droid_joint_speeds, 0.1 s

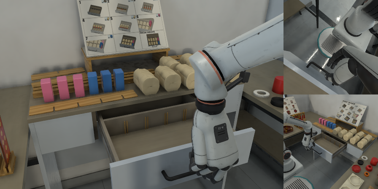R joints -6 -14 137 -21 70 166, 410 6 124, 56 -1 -83, -83 -5 -56, 25, tips 21 43 177, 33 90 178, 9 90 178, -14 57 94, -30 55 85. Torso joints 390. Base. Camera -25 335 583, 85 -29 -44, -34 -94 -1

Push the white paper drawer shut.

[0.03, 0.12, 0.12, 0.20, -0.36, 0.19, 0.81, 0.000, 0.000, 0.000, 0.000, 0.000, 0.000, 0.000, 0.000, 0.000, 0.000, 0.000, 0.000, 0.000, 0.000, 0.000, 0.000, 0.000, 0.000, 0.00]
